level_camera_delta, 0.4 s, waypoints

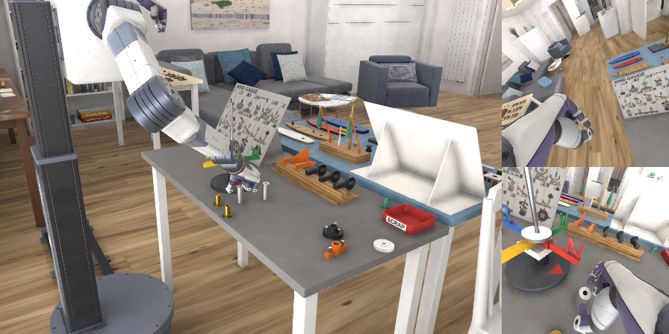R -30 557 1240, -20 93 31, 84 0 54, 23, tips 16 21 107, 16 74 107, 6 43 74, -10 40 66, -21 39 59. L -382 86 1863, 11 99 -9, -61 0 -79, 0, tips 15 -38 125, 16 -56 126, 6 -44 74, -10 -40 66, -22 -39 59. Base. Camera 598, 0 36 93, 100 0 0

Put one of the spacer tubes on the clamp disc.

R501508500500500500501t500500500i500500500m500499500r500500500l500500500 L499500500500500500501t499500500i500500500m500500500r500500499l500500500 B500500500
